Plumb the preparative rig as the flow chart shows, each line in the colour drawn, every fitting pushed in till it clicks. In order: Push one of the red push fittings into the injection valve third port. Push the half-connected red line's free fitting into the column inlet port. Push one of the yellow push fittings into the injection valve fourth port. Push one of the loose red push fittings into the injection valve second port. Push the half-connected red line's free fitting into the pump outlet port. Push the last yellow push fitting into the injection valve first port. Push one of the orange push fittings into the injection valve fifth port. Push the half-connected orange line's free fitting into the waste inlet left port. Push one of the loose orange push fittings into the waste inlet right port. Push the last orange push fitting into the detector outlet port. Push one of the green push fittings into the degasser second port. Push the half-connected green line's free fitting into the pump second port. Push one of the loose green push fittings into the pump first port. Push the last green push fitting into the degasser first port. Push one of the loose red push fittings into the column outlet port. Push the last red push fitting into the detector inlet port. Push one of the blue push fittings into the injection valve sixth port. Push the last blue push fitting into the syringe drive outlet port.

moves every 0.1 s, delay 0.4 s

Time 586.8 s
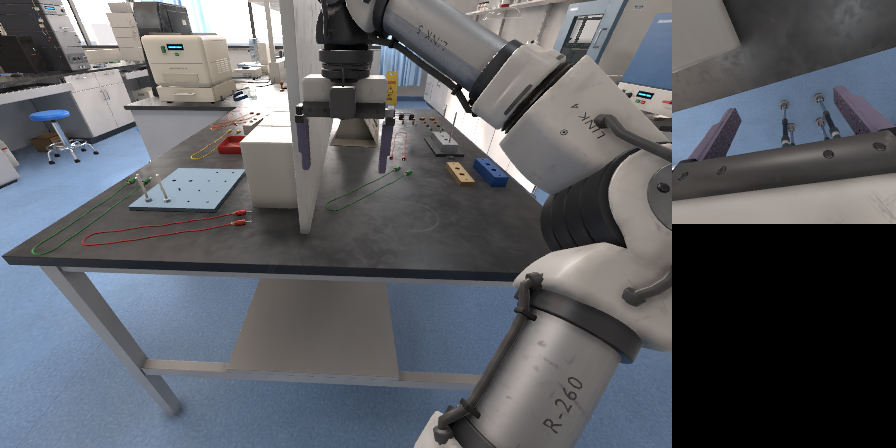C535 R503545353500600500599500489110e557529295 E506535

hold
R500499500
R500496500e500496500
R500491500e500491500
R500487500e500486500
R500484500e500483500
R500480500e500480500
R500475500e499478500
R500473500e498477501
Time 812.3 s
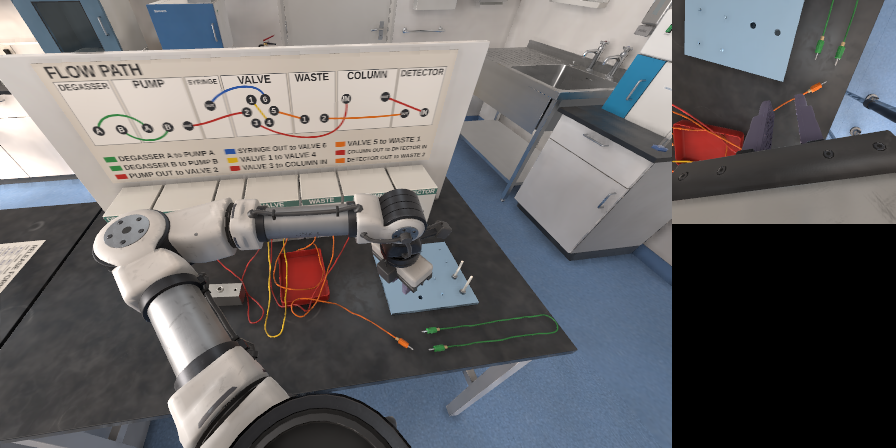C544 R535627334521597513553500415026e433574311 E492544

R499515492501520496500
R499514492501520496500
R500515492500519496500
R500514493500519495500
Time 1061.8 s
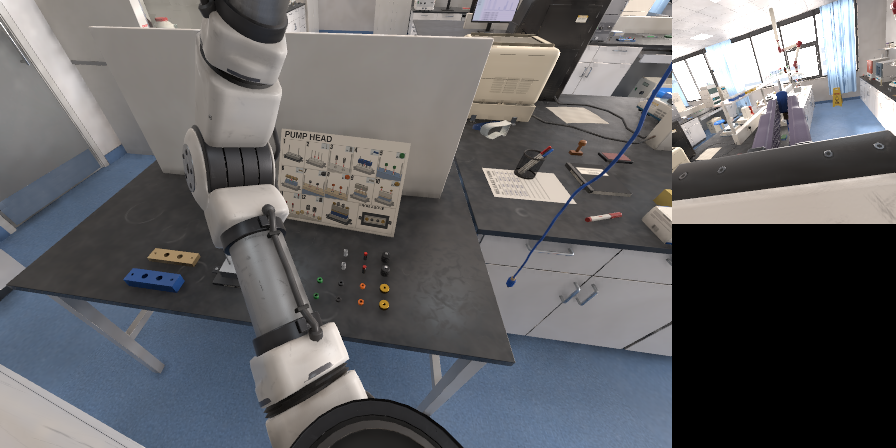C544 R565453310598479508509500400011e467544321 E520544

B472544475
B472545475
B471545475
B471546475
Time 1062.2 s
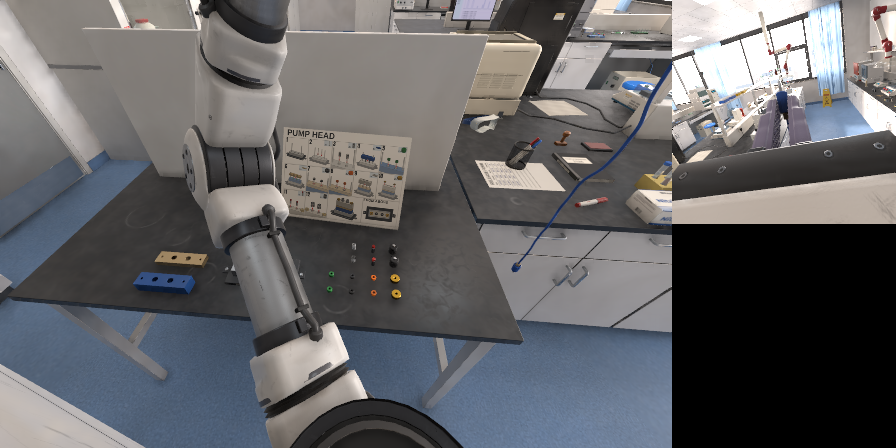C544 R565452310597479508509500400011e467544321 E520544

B470547474
B470548474
B469548473
B469548473
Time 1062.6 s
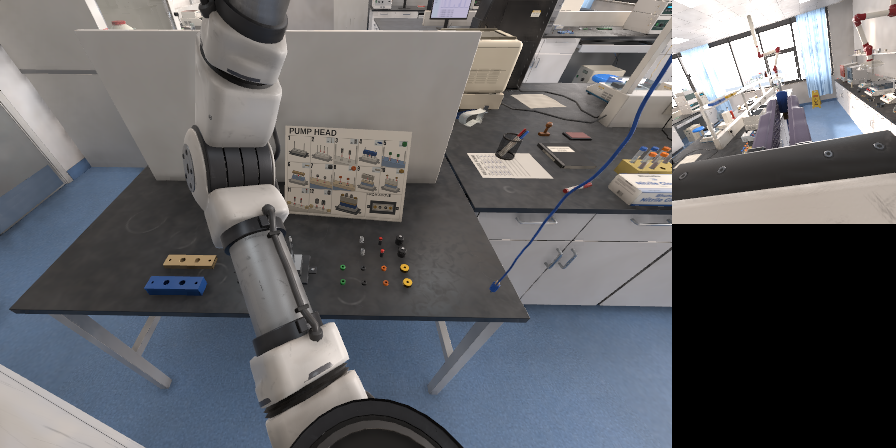C544 R565452310597479508509500400011e467544321 E520544

B469549473
B469550473
B468550472
B468550472
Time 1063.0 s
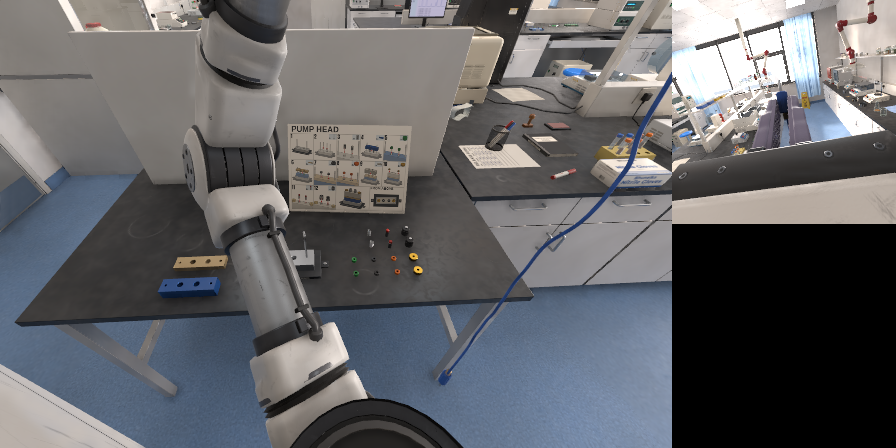C544 R565452310597479508509500400011e467544321 E520544

B468551472
B468551472
B468551472
B468551472
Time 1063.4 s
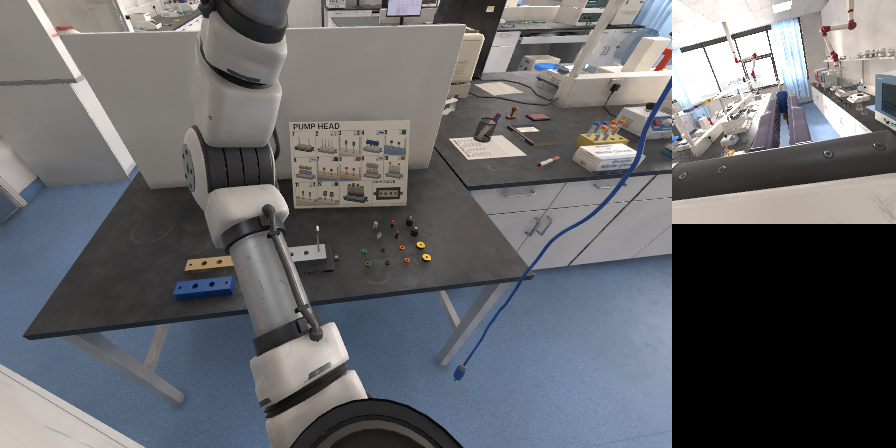C544 R565452310597479508509500400011e467544321 E520544

B468551472
B468551472
B468550472
B468550472
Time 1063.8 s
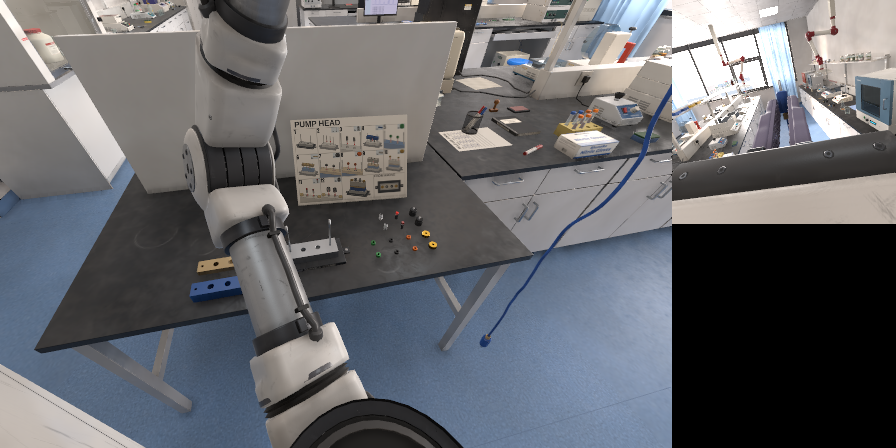C544 R565452310597479508509500400011e466544321 E520544

B468550472
B468550472
B469550472
B469550473
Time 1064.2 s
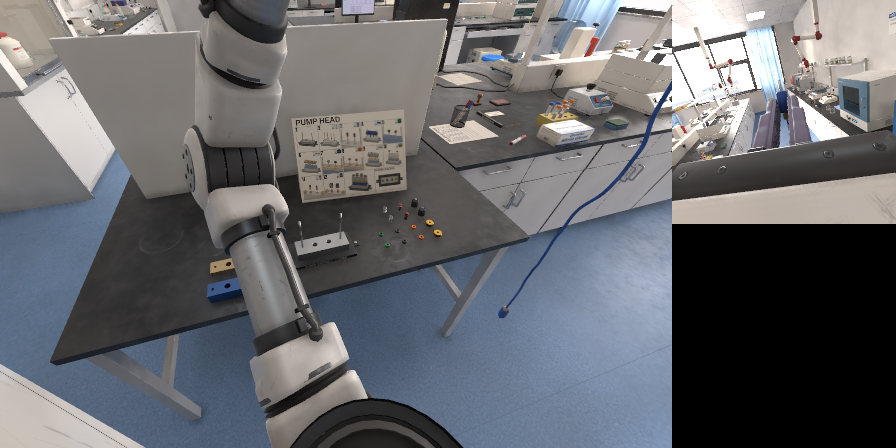C544 R565452310597479508509500400011e468544321 E520544

B469549473
B469548473
B470548474
B470547474
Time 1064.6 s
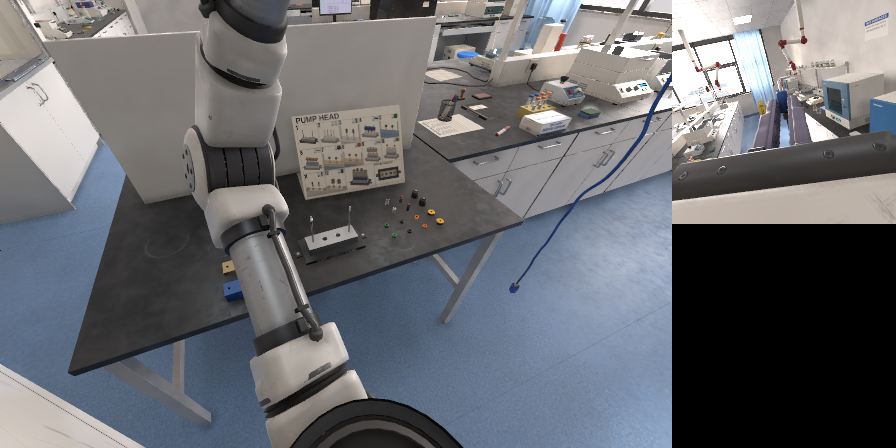C544 R565452310597479508509500400011e466544321 E520544

B471546474
B471545475
B472545475
B472544476
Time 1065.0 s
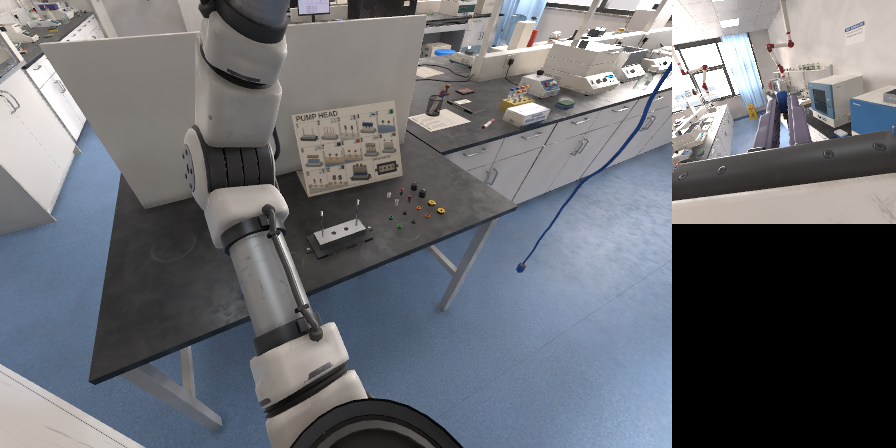C544 R565452310598479508509500400011e466544321 E520544

B473543476
B473542477
B474541477
B474540478
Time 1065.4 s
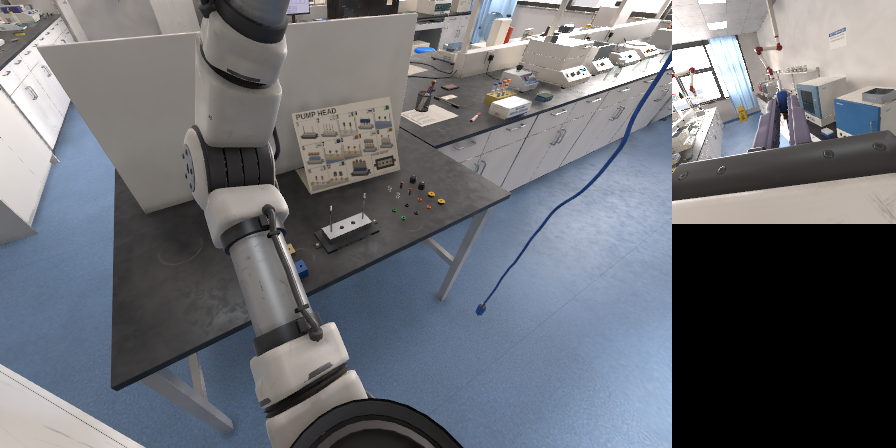C544 R565452310598479508509500400011e467544321 E520544

B475539478
B476538479
B477537480
B477536481
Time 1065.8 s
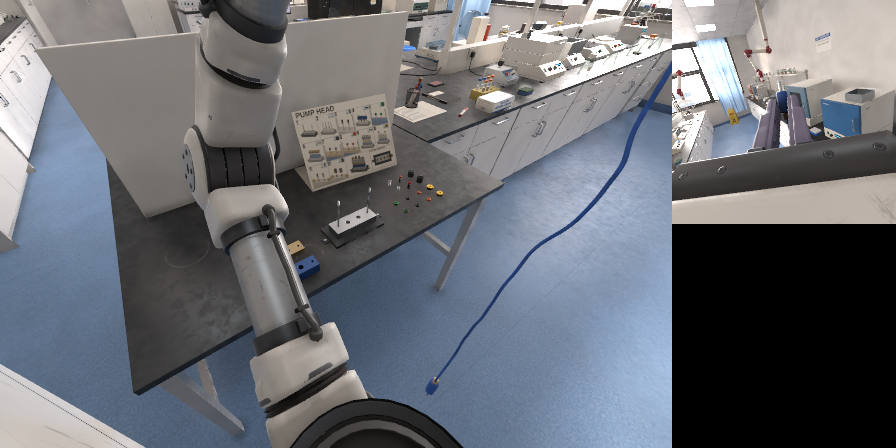C544 R565452310598479508509500400011e467544321 E520544

B478534481
B479533481
B480531482
B480530483
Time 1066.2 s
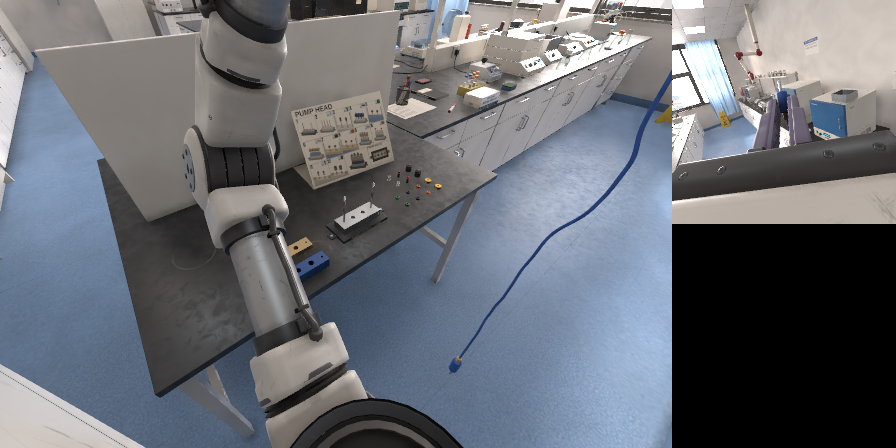C544 R565452310598479508509500400011e467544321 E520544

B481529484
B482528485
B483526486
B484524487
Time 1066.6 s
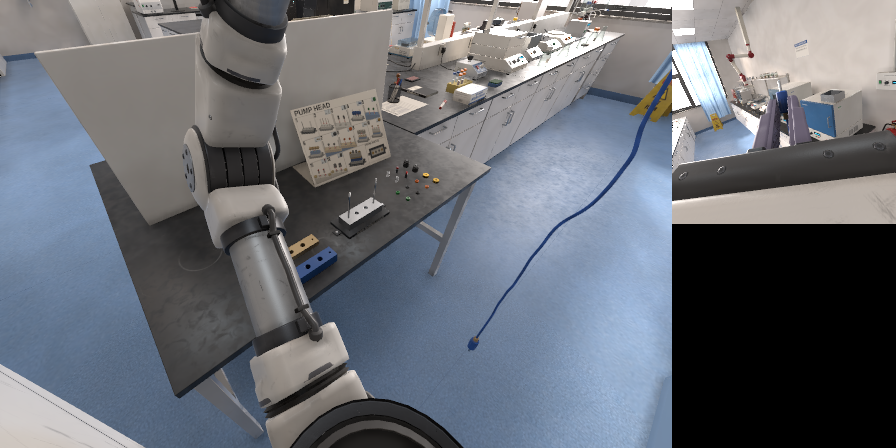C544 R565452310598479508509500400011e467544321 E520544

B485522487
B486521488
B487520489
B489518490
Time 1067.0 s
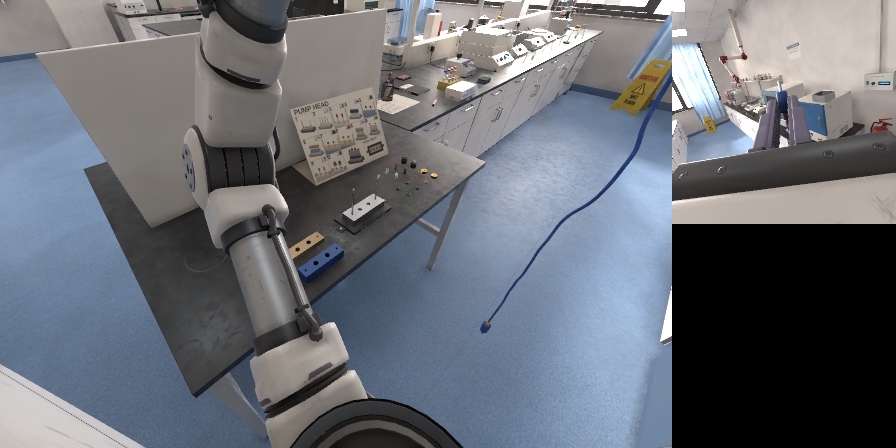C544 R565452310597479508509500400011e467544321 E520544

B490516491
B490515492
B491514492
B492512493
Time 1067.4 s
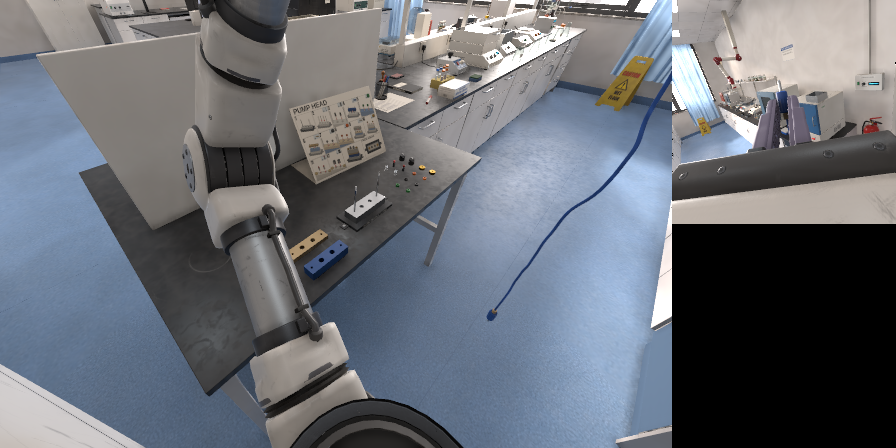C544 R565452310598479508509500400011e468544321 E520544

B494510494
B495508496
B496506497
B497504498
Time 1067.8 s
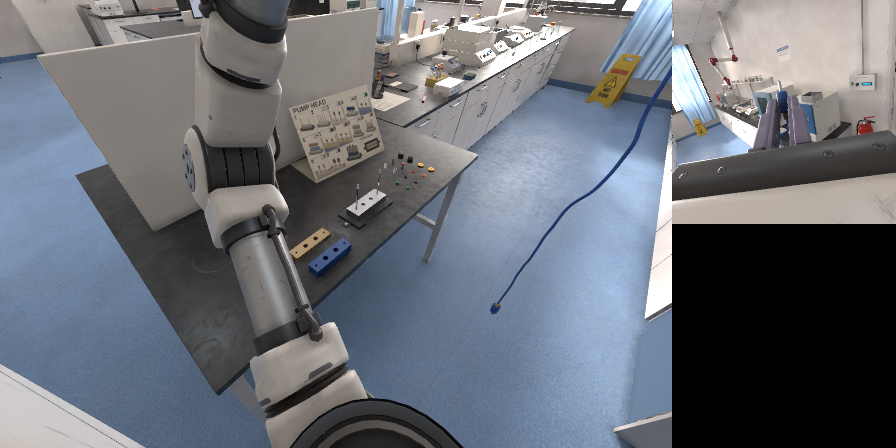C544 R565452310597479508509500400011e468544321 E520544

B498503498
hold
B498502496
B495503490
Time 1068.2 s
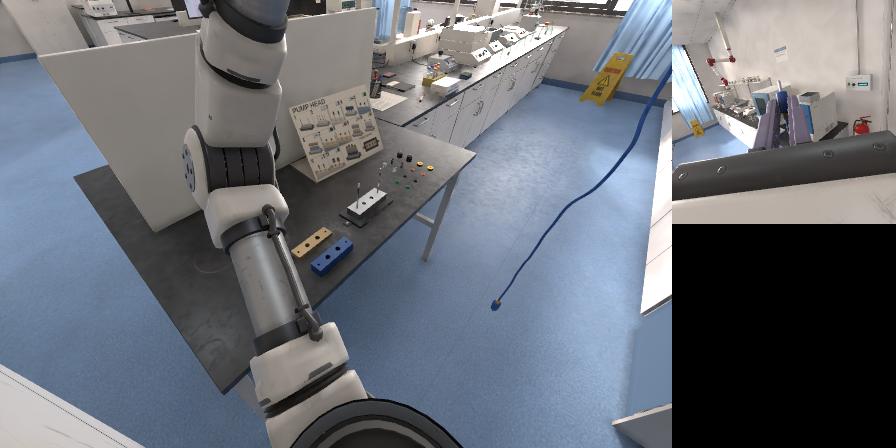C544 R565452310597479508509500400011e468544321 E520544

B491506480
B487509471
B483512463
B479515456
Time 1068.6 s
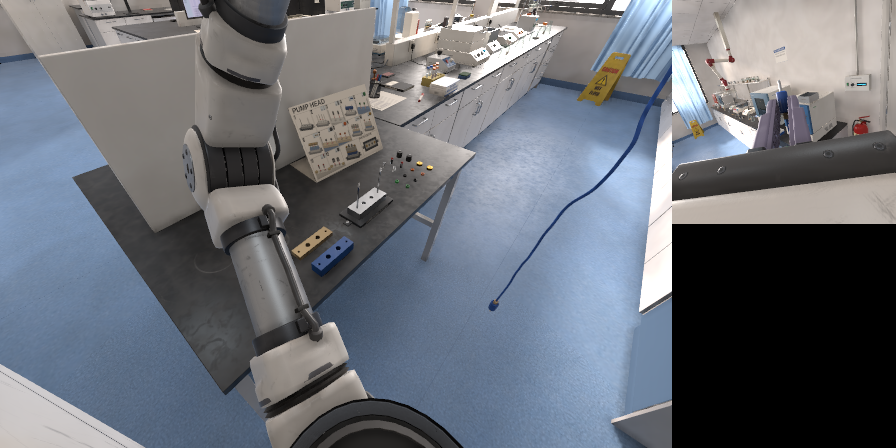C544 R565453310598480508509500400011e468544321 E520544

B476517448
B473520441
B471522435
B469524430
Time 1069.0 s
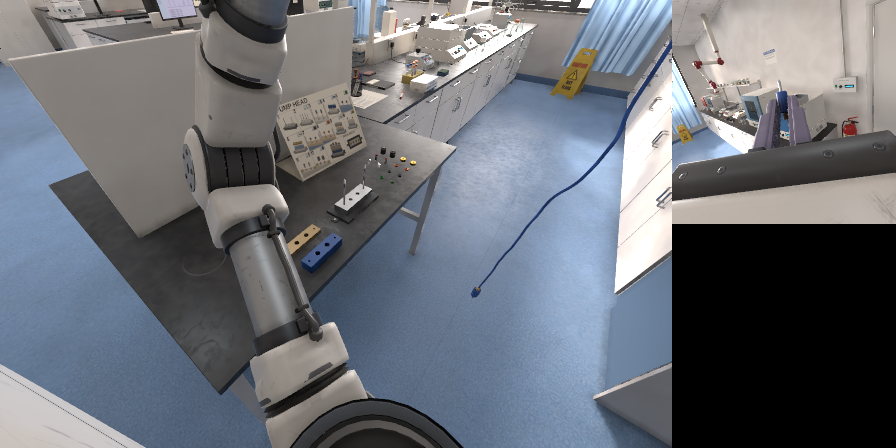C544 R565453310598479508509500400011e469544320 E520544

B467525425
B465527421
B464528418
B463529417
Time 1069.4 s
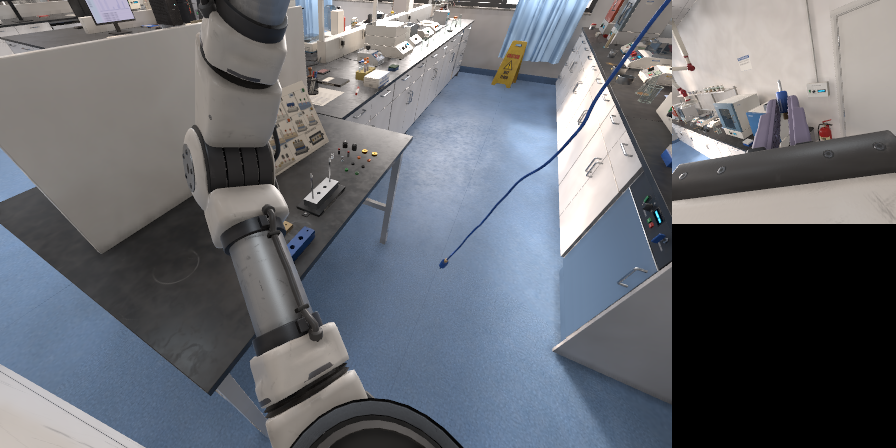C544 R565453310598479508509500400011e470544320 E520544

B462529415
B462529415
B463529415
B464529417
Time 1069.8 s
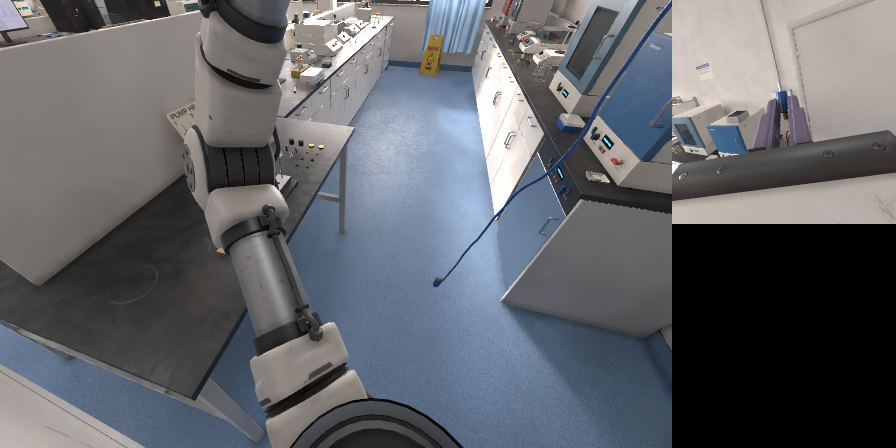C544 R565452310598479508509500400011e470544320 E520544

B465528420
B466526424
B468524428
B470523432
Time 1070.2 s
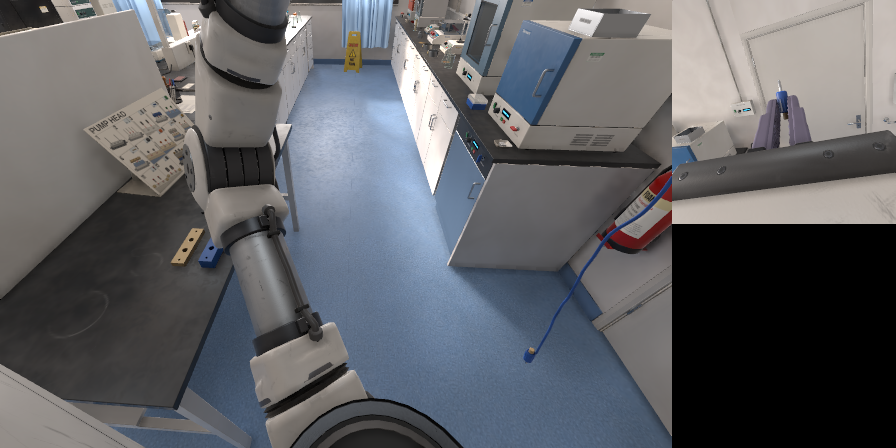C544 R565452310598479508509500400011e470544321 E520544

B472521438
B475518445
B478515452
B482513460
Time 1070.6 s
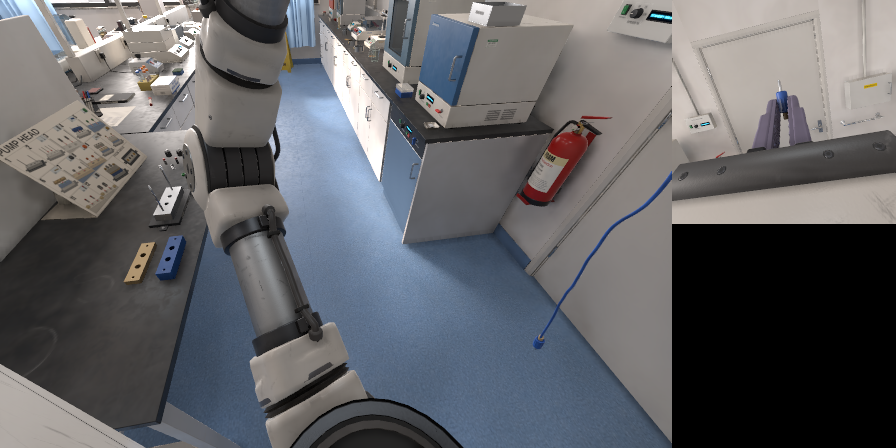C544 R565452310598479508509500400011e469544321 E520544

B486511468
B489508477
B493504485
B497502493
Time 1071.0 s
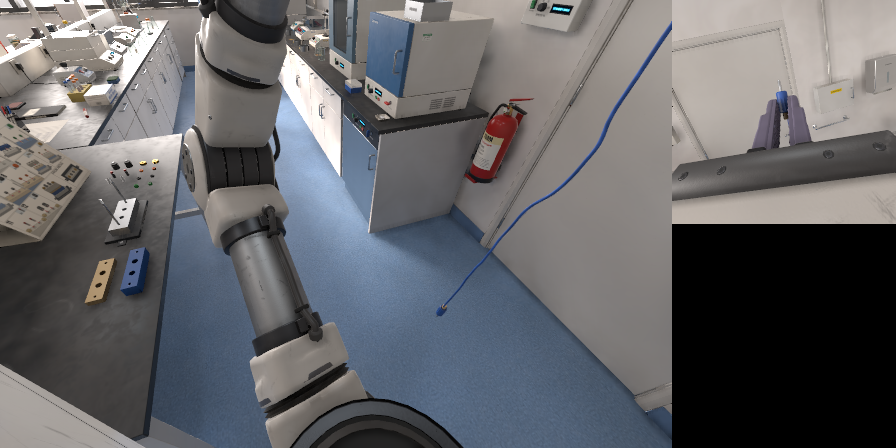C544 R565452310598479508509500400011e469544321 E520544

B497501497
B493503496
B486506492
B480509488
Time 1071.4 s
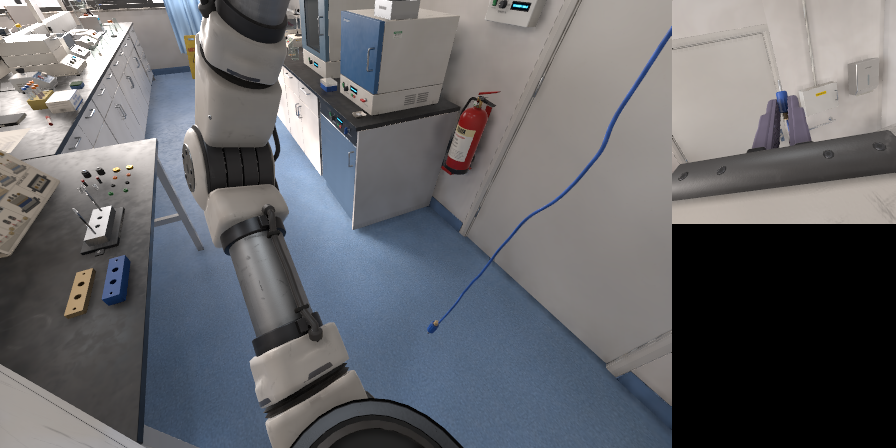C544 R565452310597479508509500400011e468544321 E520544

B474511484
B470513481
B465516477
B460518475
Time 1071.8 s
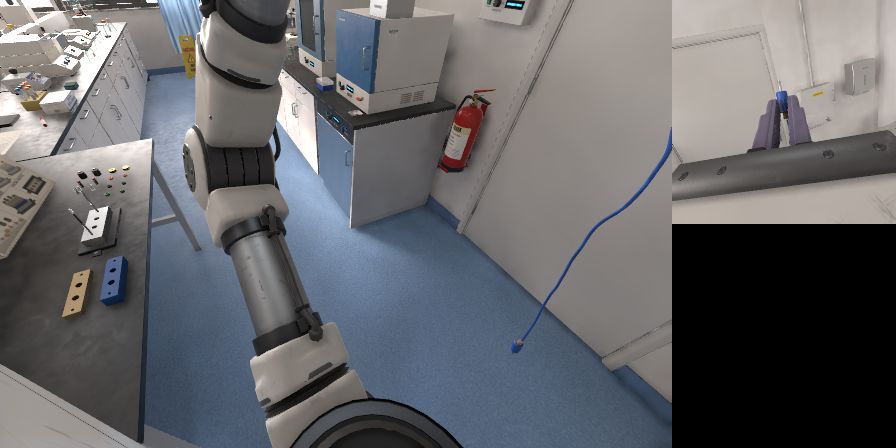C544 R565453310598480508508500400011e468544320 E520544

B455520472
B450522469
B446525466
B443527464
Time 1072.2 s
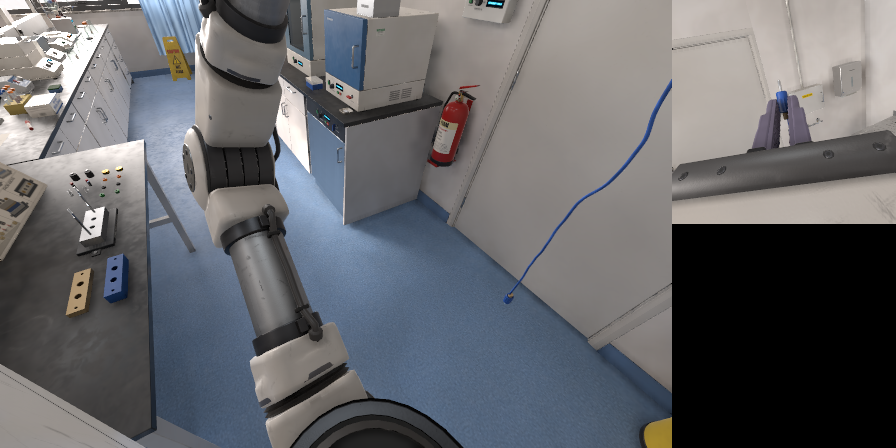C544 R565453310598480508508500400011e467544319 E520544

B440528462
B437529460
B435530458
B433531457
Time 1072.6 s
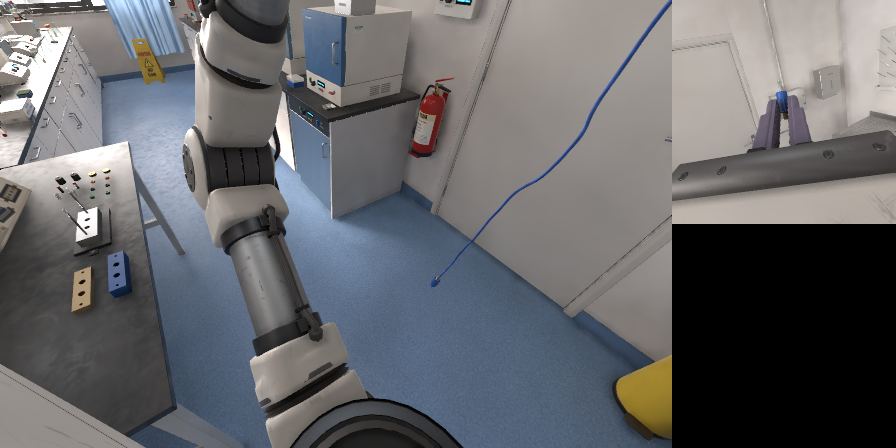C544 R565453310598480508509500400011e467544319 E520544

B431532456
B430533456
B429534455
B429534455
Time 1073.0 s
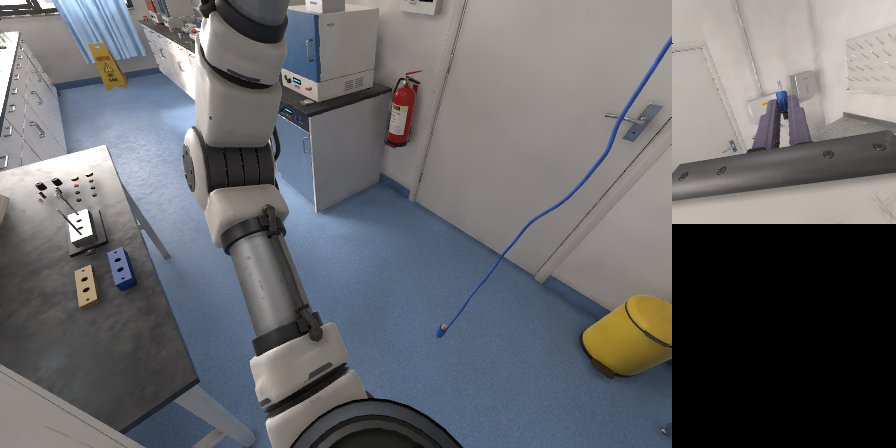C544 R565453310598479508509500400011e467544319 E520544

B429533455
B430533456
B431532456
B432532457
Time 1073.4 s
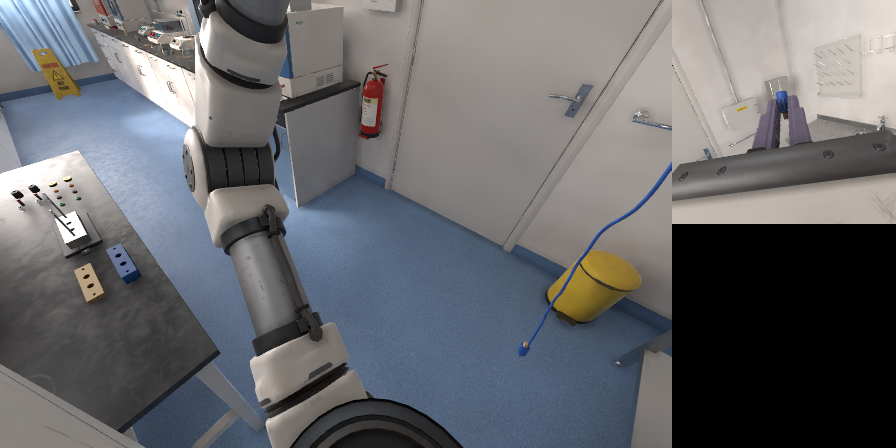C544 R565453310598479508509500400011e467544319 E520544

B434530458
B437529460
B440528462
B443527464
